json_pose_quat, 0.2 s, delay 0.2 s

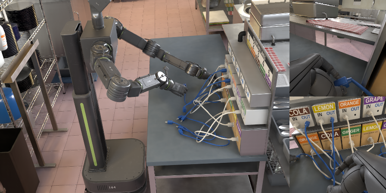R 497 -195 142, 22 68 -70, 89 -43 -14, 14, tips 13 21 105, 13 58 105, 5 37 62, -8 34 55, -18 33 50. L 736 29 17, 54 -46 -71, -65 -76 0, 4, tips 12 -26 104, 14 -50 105, 6 -37 55, -8 -34 50, -18 -33 45. Base. Camera 409 -1797 1178, -6 83 -55, 100 2 -9
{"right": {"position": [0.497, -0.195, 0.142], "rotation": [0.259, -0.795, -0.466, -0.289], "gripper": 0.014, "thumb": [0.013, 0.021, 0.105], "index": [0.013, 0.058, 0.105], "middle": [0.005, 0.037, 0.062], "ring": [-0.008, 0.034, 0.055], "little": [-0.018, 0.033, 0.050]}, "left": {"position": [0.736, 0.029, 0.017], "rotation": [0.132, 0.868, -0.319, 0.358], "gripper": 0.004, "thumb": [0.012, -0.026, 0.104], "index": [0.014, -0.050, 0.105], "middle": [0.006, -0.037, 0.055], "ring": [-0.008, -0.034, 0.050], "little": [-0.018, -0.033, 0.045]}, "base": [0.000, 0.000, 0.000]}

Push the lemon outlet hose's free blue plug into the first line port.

{"right": {"rotation": [0.258, -0.796, -0.466, -0.288], "little": [-0.017, 0.032, 0.050]}, "left": {"position": [0.730, 0.034, 0.028], "rotation": [0.132, 0.865, -0.327, 0.356], "gripper": 0.000, "thumb": [0.016, -0.054, 0.092], "index": [0.018, -0.023, 0.092], "middle": [0.006, -0.038, 0.053], "ring": [-0.008, -0.035, 0.048], "little": [-0.018, -0.034, 0.044]}}
